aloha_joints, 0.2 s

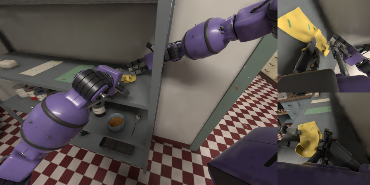R joints -16 132 21 88 36 36 -91, 719 -274 960, 58 69 -44, 62 -72 -31, 0. L joints 87 27 -38 115 -160 75 -70, 657 -177 970, 73 -55 -41, 12 -49 86, 44. Torso joints 295. Camera 213 -41 1232, 68 -38 -62, -48 -87 0
[1.510, 0.479, -0.658, 2.015, -2.797, 1.316, -1.216, 0.34, -0.278, 2.307, 0.366, 1.533, 0.621, 0.628, -1.582, 0.00, 0.295]

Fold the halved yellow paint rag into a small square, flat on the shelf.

[1.523, 0.468, -0.663, 1.982, -2.797, 1.300, -1.221, 0.34, -0.282, 2.309, 0.368, 1.531, 0.622, 0.628, -1.583, 0.00, 0.295]
